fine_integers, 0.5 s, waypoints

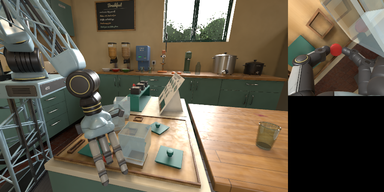R 545 -369 45, 19 -1 -98, 40 -91 9, 29, tips 0 -27 175, 30 112 166, 0 25 178, -30 112 167. Base. Camera 651 -780 394, 7 96 -28, 100 -7 1
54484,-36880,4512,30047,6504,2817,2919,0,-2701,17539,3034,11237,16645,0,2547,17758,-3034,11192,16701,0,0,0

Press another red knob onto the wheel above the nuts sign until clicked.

54472,-36882,7940,29986,6671,2872,1448,0,-1620,17204,3034,9706,17540,0,765,17162,-3034,9764,17545,-8,-3,-1
